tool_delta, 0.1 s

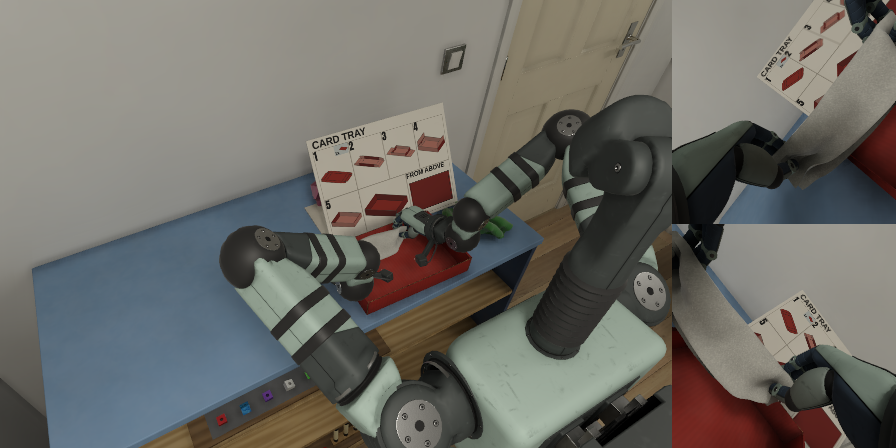R 160 787 756, -23 91 34, -52 -41 76, 2, tips 14 36 103, 18 51 106, 4 50 105, -11 44 102. L -12 788 665, -15 91 38, 34 41 -85, 2, tips 14 -36 102, 17 -51 105, 3 -50 104, -10 -47 103. Base. Camera 911, 0 71 71, 100 0 0

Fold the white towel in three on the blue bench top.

R465490499499499501498t501517492i499486495m500494497r500500500 L536499502501500500498t501484493i500511496m500504498r500500500 B500500500
